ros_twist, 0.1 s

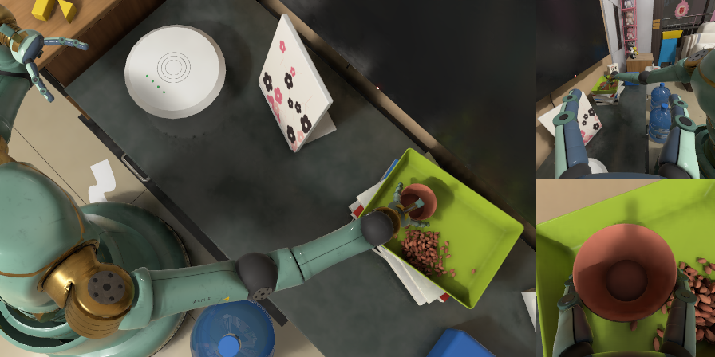R 668 -441 510, 71 -18 -68, -24 -97 0, 83, tips 0 -51 96, 0 50 97. L 331 126 847, 21 -98 -7, -97 -20 -16, 83, tips 0 50 96, 0 -49 97. Camera 314 -349 1608, 15 15 -98, 71 -71 0

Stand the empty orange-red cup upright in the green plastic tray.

right_twist: {linear: {x: -0.039, y: 0.006, z: 0.024}, angular: {x: 0.00, y: 0.00, z: 0.00}}
right_gripper: {position: 0.083}
right_thumb: {thumb_x: 0.000, thumb_y: 0.000, thumb_z: 0.000}
right_index: {index_x: 0.000, index_y: 0.000, index_z: 0.000}
left_twist: {linear: {x: 0.000, y: 0.000, z: 0.000}, angular: {x: 0.00, y: 0.00, z: 0.00}}
left_gripper: {position: 0.083}
left_thumb: {thumb_x: 0.000, thumb_y: 0.000, thumb_z: 0.000}
left_index: {index_x: 0.000, index_y: 0.000, index_z: 0.000}
